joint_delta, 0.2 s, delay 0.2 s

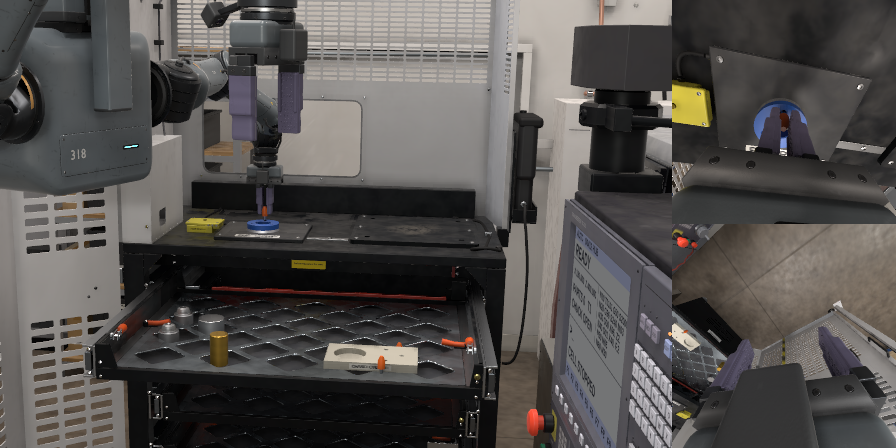R joints 139 13 -147 62 -84 60 117, 579 -276 1628, 0 0 -100, 0 -100 0, 94. L joints 67 111 -130 42 -44 48 -31, -115 867 1274, 0 0 -100, 94 35 0, 15. Torso joints 785. Base. Camera 1120 -1177 1726, -44 88 -20, 89 45 2

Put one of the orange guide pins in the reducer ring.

L521494474497512497509485 B500500500
